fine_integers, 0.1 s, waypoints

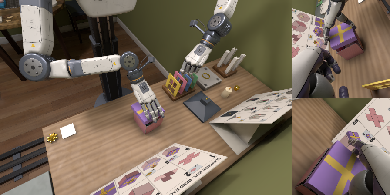R 499 -21 126, 5 0 -100, 98 17 4, 96, tips 15 0 124, 26 138 104, 4 122 123, -16 137 106, -34 114 95. L 471 206 220, 0 0 -100, -26 97 0, 15, tips 17 -25 106, 17 -68 108, 6 -44 74, -10 -40 66, -22 -39 60. Camera 796 -249 687, -48 36 -80, 50 86 8
49892,-2147,12598,20005,23737,416,9600,1517,27,12367,2557,13759,10370,353,12220,12281,-1631,13659,10608,-3409,11389,9547,47145,20648,22008,4148,-31129,-48,1524,1695,-2544,10589,1714,-6781,10751,650,-4354,7433,-998,-4031,6639,-2154,-3931,5982

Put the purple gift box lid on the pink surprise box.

49781,-1448,11933,19866,23887,452,9600,1533,328,12421,2566,13792,10346,326,11815,12426,-1625,13656,10613,-3446,11479,9457,47173,20570,22068,4009,-31151,-66,1571,1689,-2541,10590,1666,-6785,10749,650,-4355,7444,-1003,-4102,6598,-2057,-3928,5937
